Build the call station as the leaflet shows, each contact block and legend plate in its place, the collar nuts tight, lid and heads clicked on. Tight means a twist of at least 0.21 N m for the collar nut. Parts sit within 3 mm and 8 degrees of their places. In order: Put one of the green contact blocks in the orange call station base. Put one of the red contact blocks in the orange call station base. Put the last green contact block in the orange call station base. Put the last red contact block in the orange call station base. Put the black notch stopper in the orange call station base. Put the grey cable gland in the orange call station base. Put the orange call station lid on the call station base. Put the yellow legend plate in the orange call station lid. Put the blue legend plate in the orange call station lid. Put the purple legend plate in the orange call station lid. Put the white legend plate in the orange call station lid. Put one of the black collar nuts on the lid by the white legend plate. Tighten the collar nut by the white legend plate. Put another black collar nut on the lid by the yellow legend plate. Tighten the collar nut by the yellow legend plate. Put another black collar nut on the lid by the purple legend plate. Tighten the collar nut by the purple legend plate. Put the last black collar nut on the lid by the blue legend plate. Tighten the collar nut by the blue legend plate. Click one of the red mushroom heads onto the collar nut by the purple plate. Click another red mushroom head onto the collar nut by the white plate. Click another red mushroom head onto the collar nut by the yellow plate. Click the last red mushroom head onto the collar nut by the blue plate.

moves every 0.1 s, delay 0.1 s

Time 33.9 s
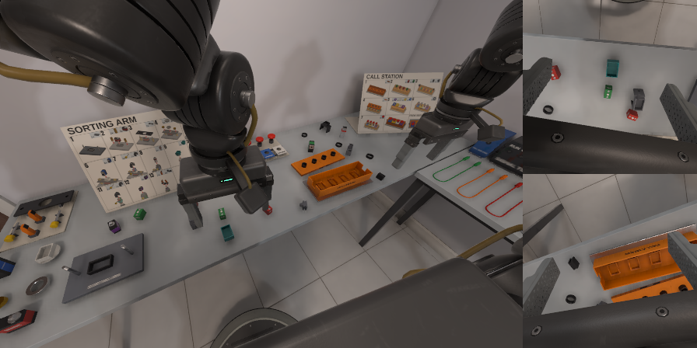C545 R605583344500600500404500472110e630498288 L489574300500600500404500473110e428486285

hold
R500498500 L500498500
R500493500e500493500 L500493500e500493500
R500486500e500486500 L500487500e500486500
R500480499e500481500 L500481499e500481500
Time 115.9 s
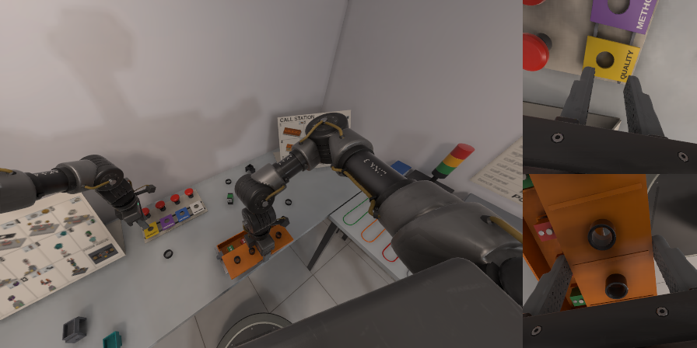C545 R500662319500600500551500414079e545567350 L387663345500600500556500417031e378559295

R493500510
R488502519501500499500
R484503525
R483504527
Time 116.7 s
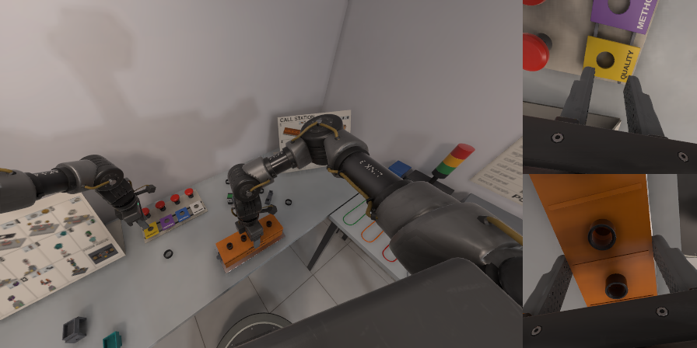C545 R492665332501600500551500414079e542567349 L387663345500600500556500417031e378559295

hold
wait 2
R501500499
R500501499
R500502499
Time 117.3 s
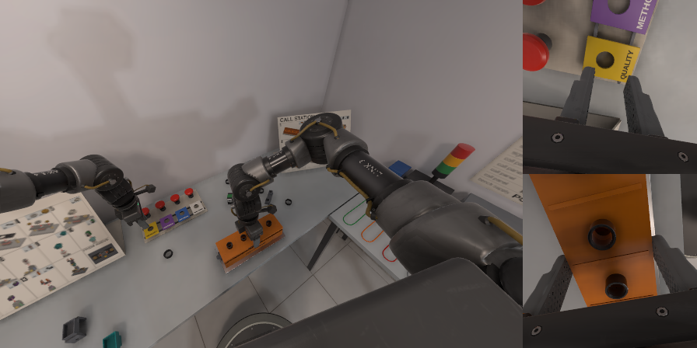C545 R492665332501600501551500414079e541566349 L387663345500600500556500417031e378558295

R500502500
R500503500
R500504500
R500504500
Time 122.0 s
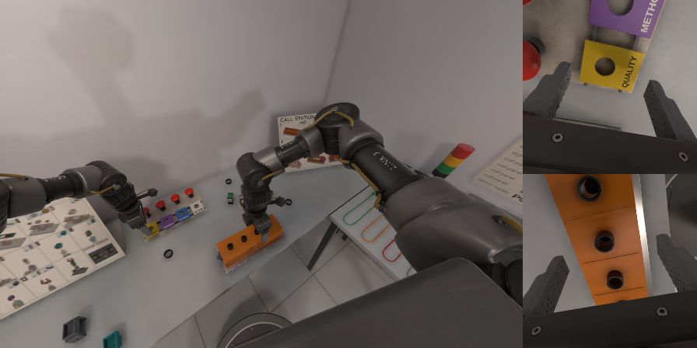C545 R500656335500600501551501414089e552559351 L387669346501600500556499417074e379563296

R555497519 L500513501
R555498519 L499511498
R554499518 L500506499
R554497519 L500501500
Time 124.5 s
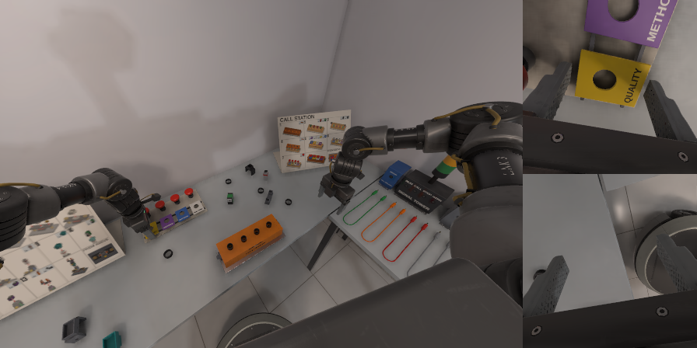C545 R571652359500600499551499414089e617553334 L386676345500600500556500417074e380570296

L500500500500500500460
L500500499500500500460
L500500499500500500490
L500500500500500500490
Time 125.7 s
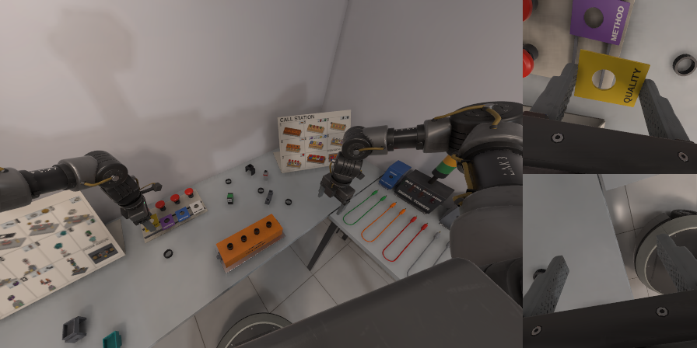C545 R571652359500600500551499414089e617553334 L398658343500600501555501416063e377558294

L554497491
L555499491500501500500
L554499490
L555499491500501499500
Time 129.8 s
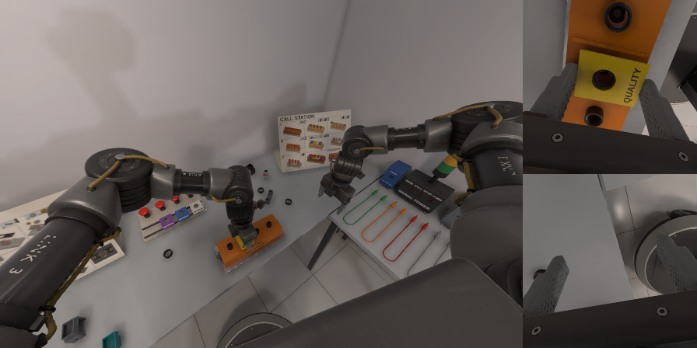C545 R571652359500600499551499414089e617552334 L486662327499600500551501414063e434566315

L500504500
L500505500
L500505500
L500504500
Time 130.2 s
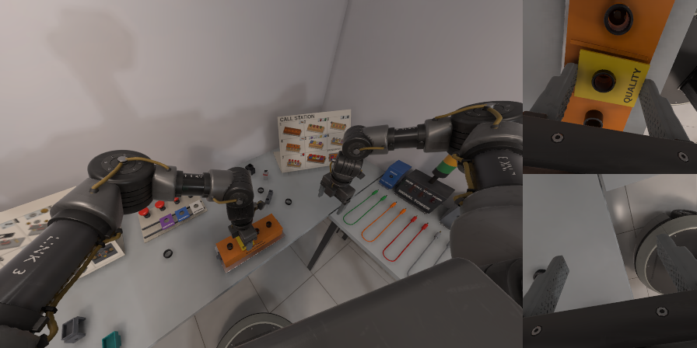C545 R571652359500600499551499414089e617552334 L486664327499600500551501414063e434568315

L500504499
L500504499
hold
L500500500
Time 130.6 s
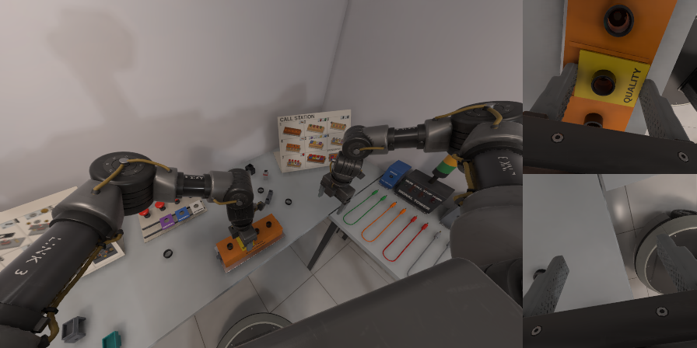C545 R571652359500600500551499414089e617552334 L486665327499600500551500414063e434569315

hold
hold
hold
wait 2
L500500499500500500510
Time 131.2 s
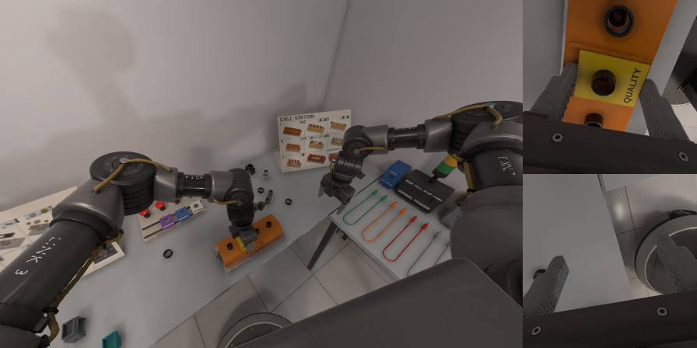C545 R571652359500600499551499414089e617552334 L486665327499600500551501414063e434568315

L500500499500500500507
hold
hold
L499499500
L499489500
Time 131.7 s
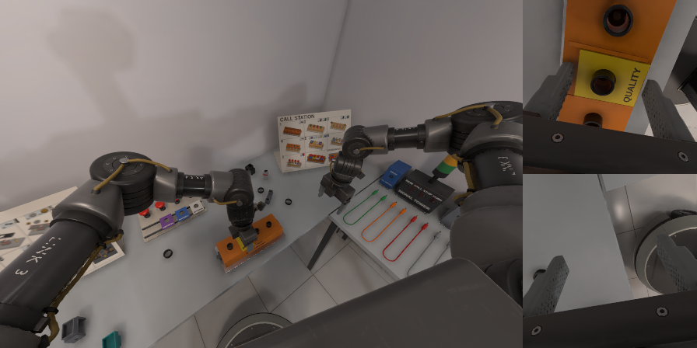C545 R571652359500600499551499414089e617552334 L486665327499600500551501414070e434568315

L497478501
L485475507
L470479514
L457488521
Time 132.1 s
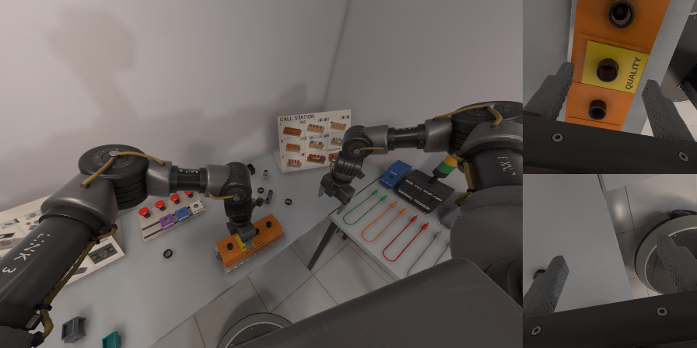C545 R571652359500600499551499414089e617552334 L484658328499600500551501414070e431563315

L452497524500500499500
L450502525
L450503525
L450502524
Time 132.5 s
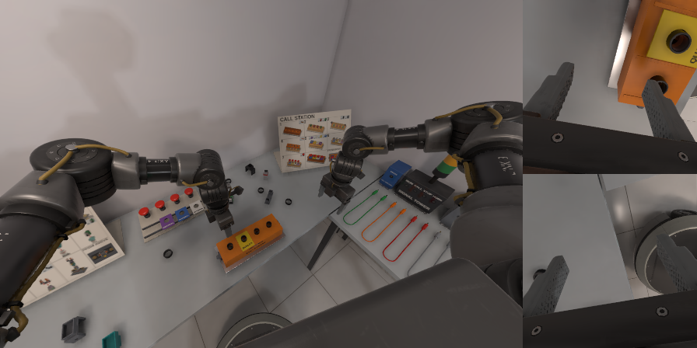C545 R571652359500600499551499414089e617552334 L465655338500600500551500414070e417560313

L449502524500501500500
L449502525
L450502525
L450502525
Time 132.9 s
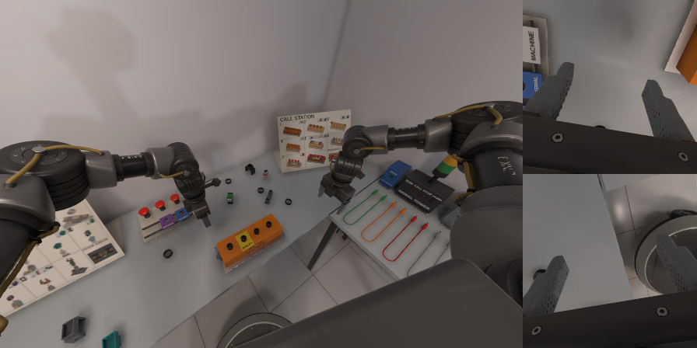C545 R571652359500600500551499414089e617552334 L444656349500600500550500413070e406559310

L450502524
L452505523
L457508521
L467511517
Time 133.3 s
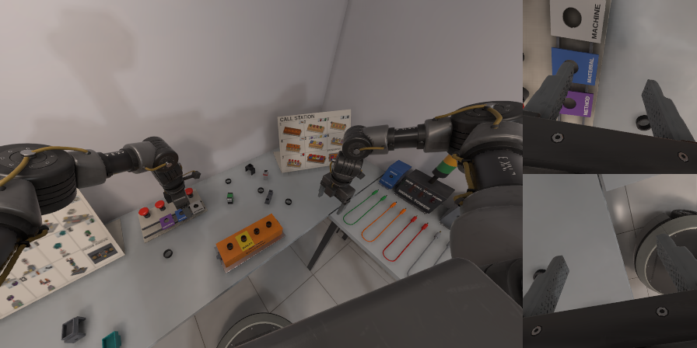C545 R571652359500600500551499414089e617552334 L424658359500600500550500413070e402560309

L479513511
L490510505
hold
hold
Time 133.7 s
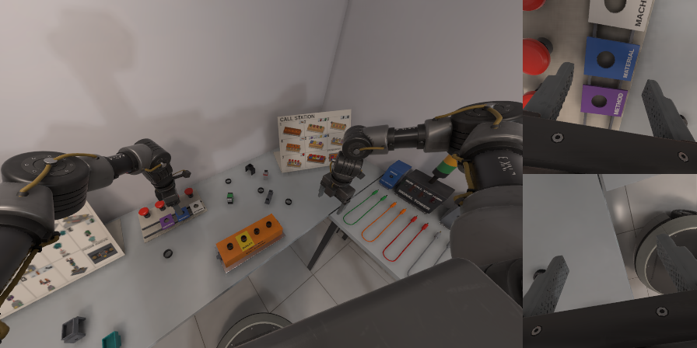C545 R571652359500600499551499414089e617552334 L414662364500600500550500413070e405564309

L501500499
L500501499500500500504
L501508499500499499500
L501516499500497499500
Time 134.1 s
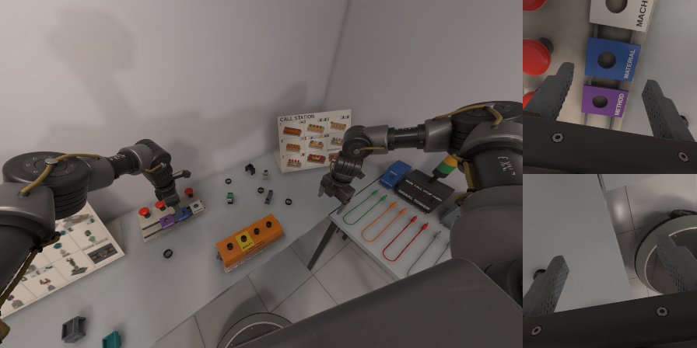C545 R571652359500600499551499414089e617552334 L414662364500600500550500413070e404564310

L502523499501496499500
L501525499501496500500
L501522499500497500500
L500517500
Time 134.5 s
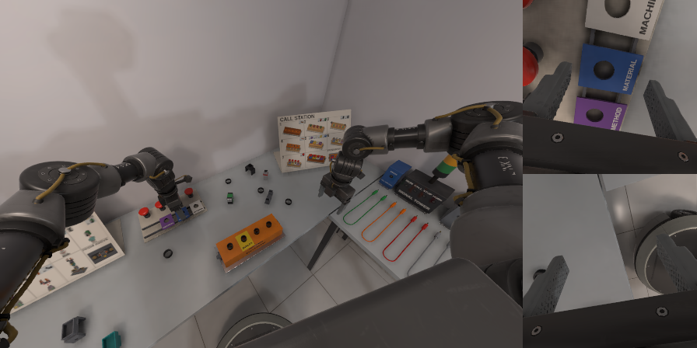C545 R571652359500600499551499414089e617552334 L414669364501600501553500415074e406571309

L500509500
hold
hold
hold
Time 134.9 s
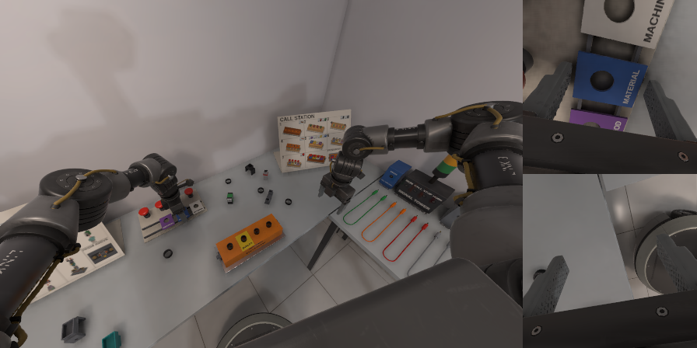C545 R571652359500600499551499414089e617552334 L414675363501600500555500417074e409575309

hold
L500500500500500500460
L500500500500500500460
L500500500500500500460
L500500500500500500460
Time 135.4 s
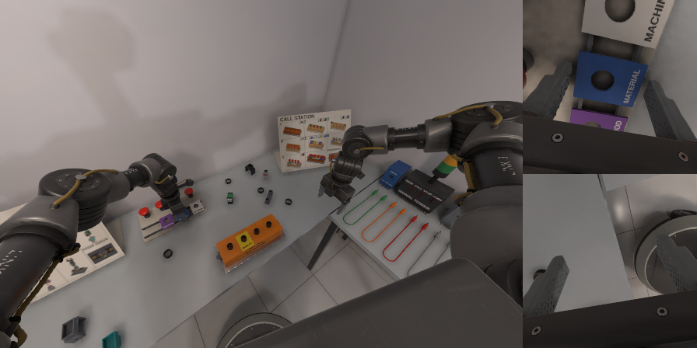C545 R571652359500600499551499414089e617552334 L414675364501600500555500417072e409575309

L500500500500500500490
L500500500500500500490
L500495500500500500490
L500485499
L501472498
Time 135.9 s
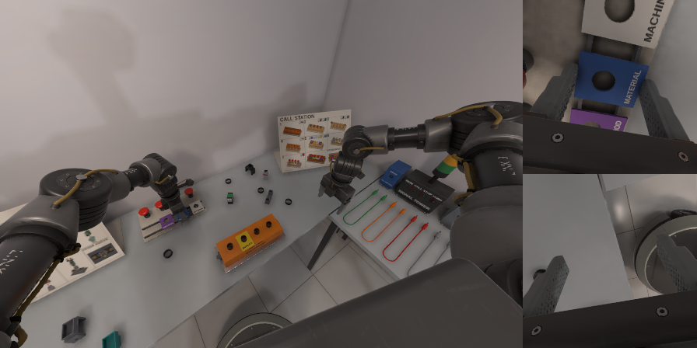C545 R571652359500600499551499414089e617552334 L415675364501600500555500417063e409574309

L505462496
L514461490
L527471481
L537484473500501500500
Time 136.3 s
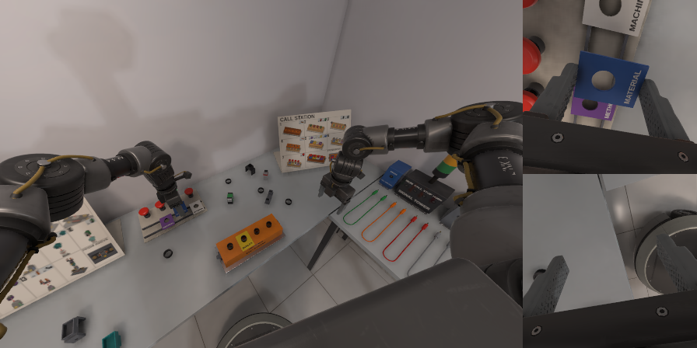C545 R571652359500600499551499414089e617552334 L417661362501600501555500417063e401563309

L542493470
L544496469499501500500
L544498470499501500500
L544498469499502500500
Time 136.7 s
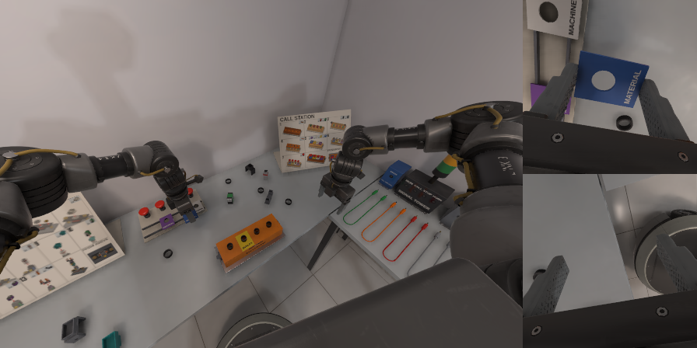C545 R571652359500600499551499414089e617552334 L433656350501600501554501416063e398559308

L544498469e514500506
L544498469e518500507
L543498470500501500500
L544498470
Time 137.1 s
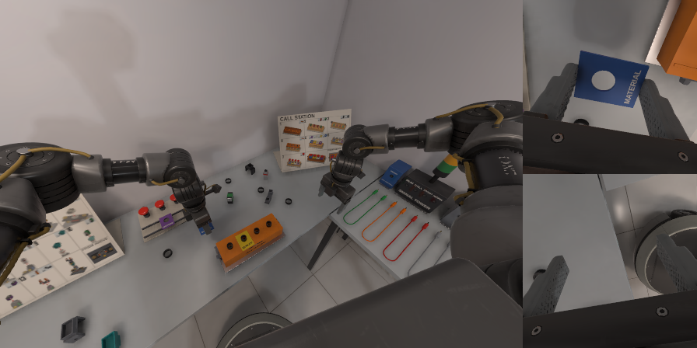C545 R571651359500600499551499414089e617552334 L449655339500600501553500415063e404559310

L543499469499501500500
L539500473499501500500
L531505478
L521511485500501500500
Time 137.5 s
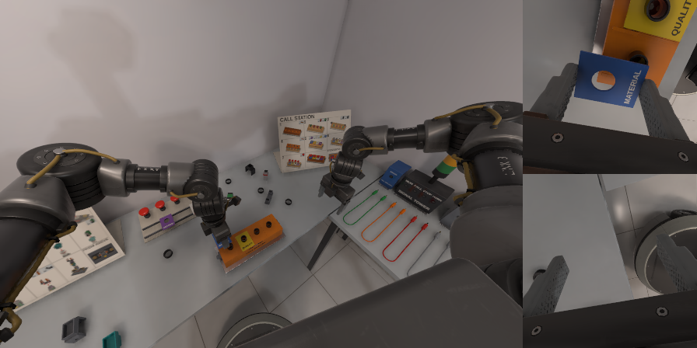C545 R571652359500600499551499414089e617552334 L469655325500600500551500414063e414562313

L511514492
L504512497
hold
hold
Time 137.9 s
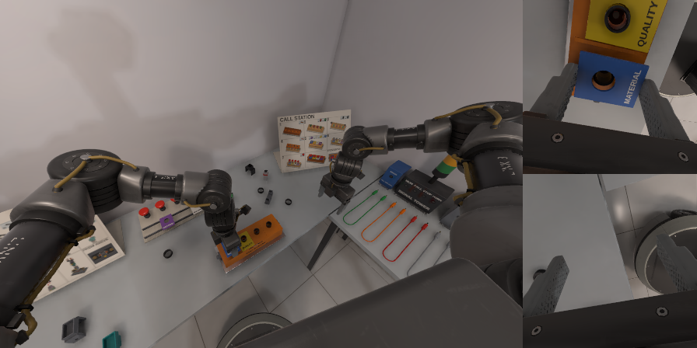C545 R571652359500600499551499414089e617552334 L475660321500600500551500414063e420566313

L500500500
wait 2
L500501499
L500502499500500501500
L500502499
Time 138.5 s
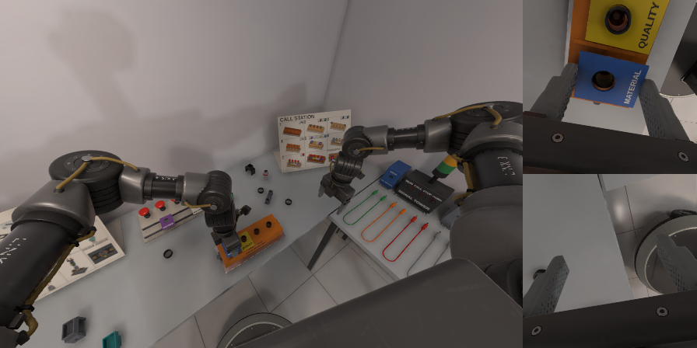C545 R571652359500600499551499414089e617552334 L475661321500600500551500414063e420566313

L500502500
L500504500
L499505500
L500500500
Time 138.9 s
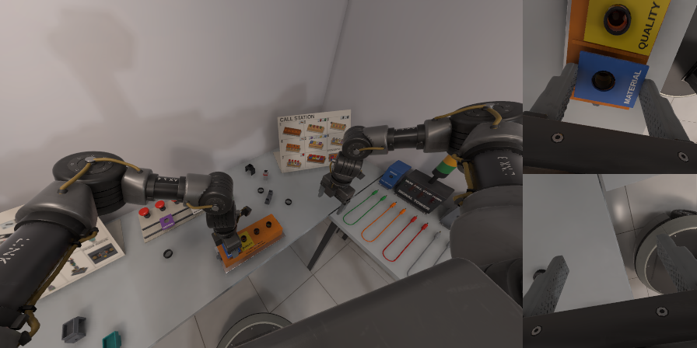C545 R571652359500600499551499414089e617552334 L475662320499600500551501414063e421567314

hold
hold
L499500500
hold
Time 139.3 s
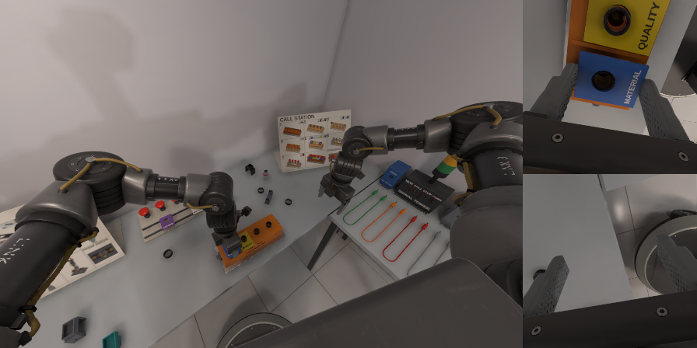C545 R571652359500600499551499414089e617552334 L475662320499600500551501414063e421567313

hold
hold
L500500499500499499500
L499500499500498499500
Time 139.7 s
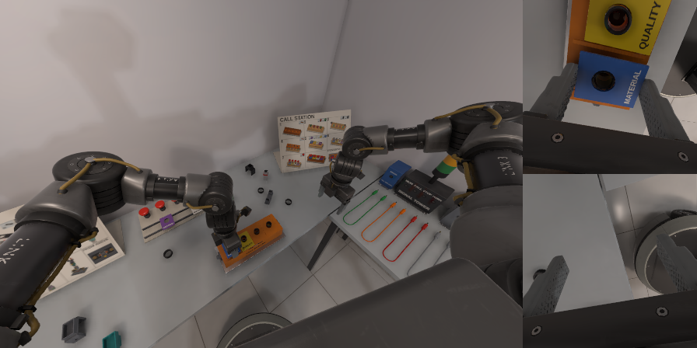C545 R571652359500600499551499414089e617552334 L475662320499600500551501414063e421567313

L499500499500498499500
hold
L500502499
L500504499
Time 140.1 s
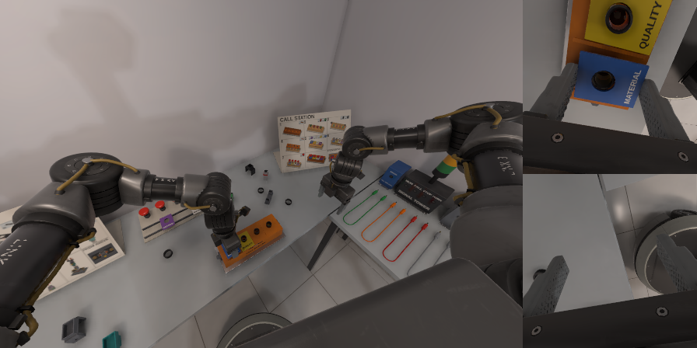C545 R571652359500600499551499414089e617552334 L474662320501600500553500415063e419568313

L500505499
L500505499
L500505499
L500505499
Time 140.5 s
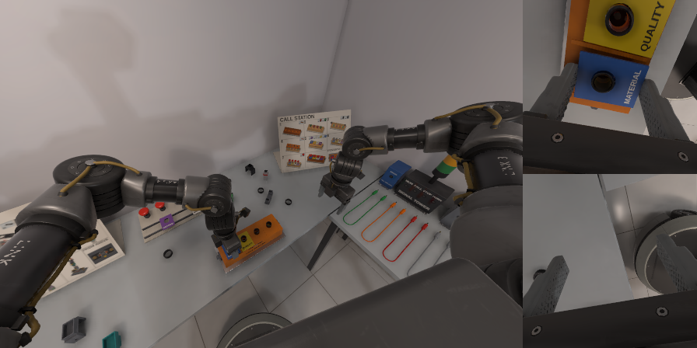C545 R571652359500600499551499414089e617552334 L474664320501600501553500415063e420569313

L500505499
L500504499
L500500500
hold
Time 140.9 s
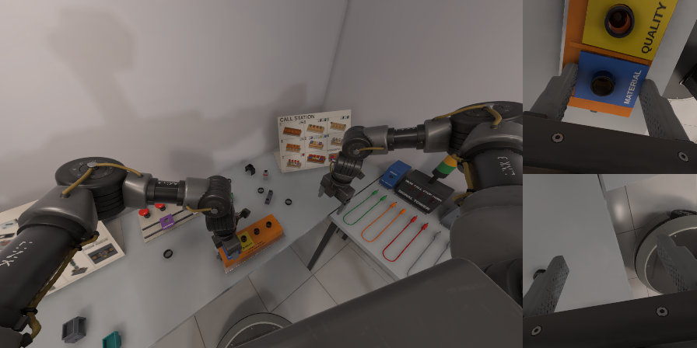C545 R571652359500600499551499414089e617552334 L474665320501600500553500415063e420570313

hold
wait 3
L500500500500500500510
L500500499500500500507
hold
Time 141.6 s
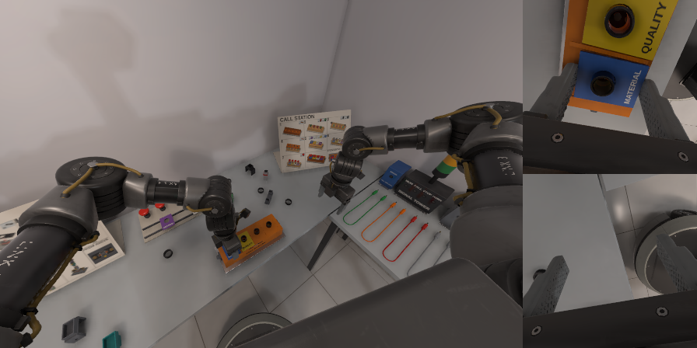C545 R571652359500600499551499414089e617552334 L475665320501600500553500415063e420570313

L499500500
hold
L499492500
L499481500e498482502
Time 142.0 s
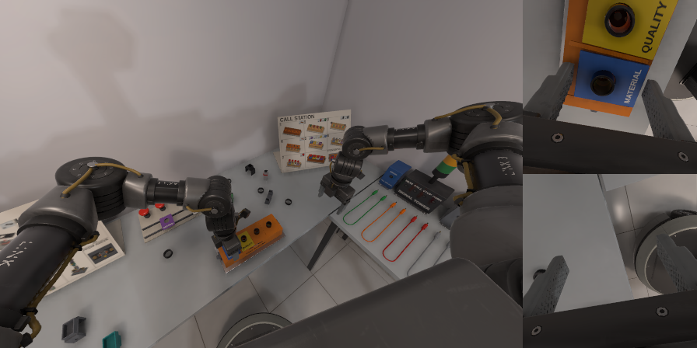C545 R571652359500600499551499414089e617552334 L474665320501600500553500415070e420570313

L489475505e493469502
L474477512500499500500e480470498
L459485518500498500500e469480494
L452495521499497500500
